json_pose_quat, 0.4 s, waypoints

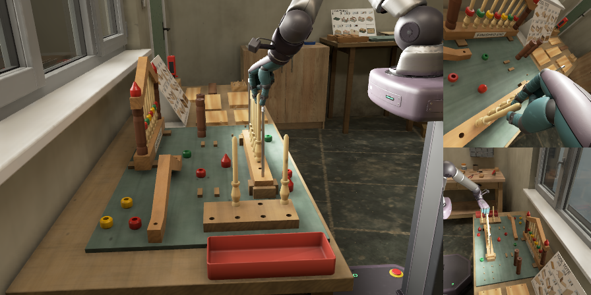R 449 -80 247, 2 -5 -100, 49 -87 6, 1, tips 16 34 125, 17 56 126, 6 44 64, -10 43 57, -21 42 52. Base. Camera 583 987 510, -2 -94 -35, -100 3 -3
{"arm": {"position": [0.449, -0.080, 0.247], "rotation": [0.028, 0.967, 0.254, 0.004], "gripper": 0.001, "thumb": [0.016, 0.034, 0.125], "index": [0.017, 0.056, 0.126], "middle": [0.006, 0.044, 0.064], "ring": [-0.010, 0.043, 0.057], "little": [-0.021, 0.042, 0.052]}, "base": [0.000, 0.000, 0.000]}

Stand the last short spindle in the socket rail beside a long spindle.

{"arm": {"position": [0.449, -0.080, 0.239], "rotation": [0.030, 0.967, 0.254, 0.006], "gripper": 0.000, "thumb": [0.016, 0.041, 0.122], "index": [0.017, 0.049, 0.123]}}
